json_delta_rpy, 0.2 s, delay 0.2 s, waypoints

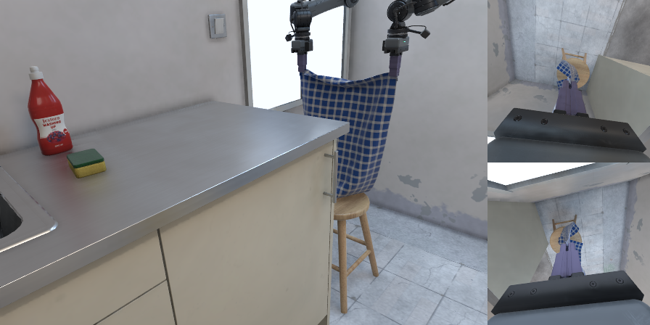R 420 -63 992, 0 0 -100, -72 -70 0, 3. L 134 226 994, 0 0 -100, 71 71 -1, 3. Base. Camera 688 1503 1203, 1 -93 -38, -100 1 -7

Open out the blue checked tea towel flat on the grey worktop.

{"right": {"position": {"x": -0.5, "y": -0.3, "z": 0.2}, "rotation": {"roll": -0.1, "pitch": 0.2, "yaw": -0.4}, "grip": 0.05}, "left": {"position": {"x": 0.5, "y": 0.2, "z": -0.2}, "grip": 0.06}, "base": {"forward": 12.2, "left": 12.3, "turn_left": 0.0}}
